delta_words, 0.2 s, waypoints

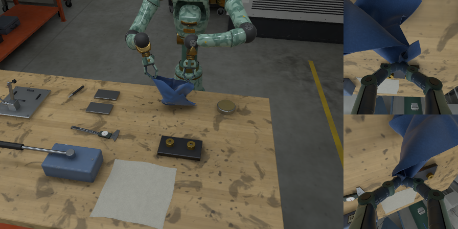R -84 769 1114, 27 88 -38, 92 -35 -16, 0, tips 0 -4 95, 0 6 95. L 77 774 1097, -6 94 -33, 99 0 -17, 0, tips 0 4 95, 0 -4 96. Camera 1829, 0 67 75, 100 0 0

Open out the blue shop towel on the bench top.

R left 31 up 60 near 37 tipnear 6 cw 2 tipleft 2t500511494i500483491 L left 1 up 64 near 52 tipnear 7 tipleft 1 open 1t500488493i500518489
